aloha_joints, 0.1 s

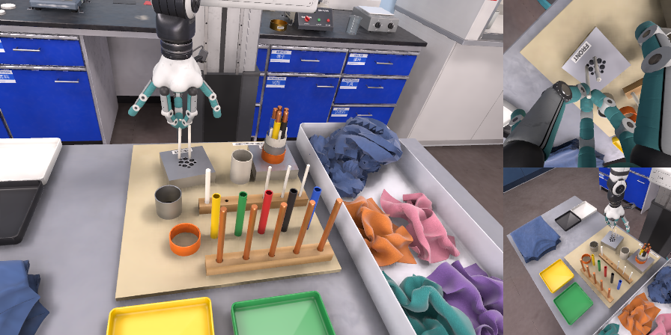R joints 26 34 137 -1 9 -24, 360 -144 156, 0 0 -100, 100 0 0, 2, tips 0 -8 146, 88 -29 145, 7 8 147, -5 6 147, -100 -32 140. Torso joints 884. Camera 995 -156 548, -74 23 -63, 21 97 11
[0.445, 0.594, 2.391, -0.022, 0.153, -0.422, 0.01, 0.000, -0.008, 0.146, 0.088, -0.029, 0.145, 0.007, 0.008, 0.147, -0.005, 0.006, 0.147, -0.100, -0.032, 0.140, 0.884]

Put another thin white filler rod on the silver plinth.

[0.440, 0.595, 2.397, -0.023, 0.147, -0.416, 0.00, 0.000, 0.001, 0.142, 0.089, -0.028, 0.145, 0.001, -0.001, 0.141, -0.001, 0.002, 0.143, -0.100, -0.032, 0.140, 0.884]
